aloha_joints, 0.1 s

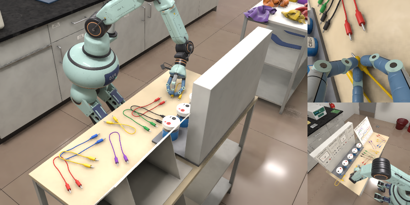R joints -13 36 107 -68 56 -32, 469 -77 20, 13 -74 -66, -11 66 -75, 8, tips 0 -10 143, 12 5 144, -12 5 145. Torso joints 205. Base. Camera 1004 -1303 984, -37 70 -61, 88 48 2
[-0.222, 0.634, 1.871, -1.189, 0.983, -0.554, 0.06, 0.000, -0.010, 0.143, 0.012, 0.005, 0.144, -0.012, 0.005, 0.145, 0.205, 0.000, 0.000, 0.000]

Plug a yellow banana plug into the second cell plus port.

[-0.209, 0.592, 1.852, -1.111, 0.986, -0.604, 0.00, 0.000, -0.010, 0.143, 0.006, 0.004, 0.142, -0.006, 0.004, 0.142, 0.205, 0.000, 0.000, 0.000]
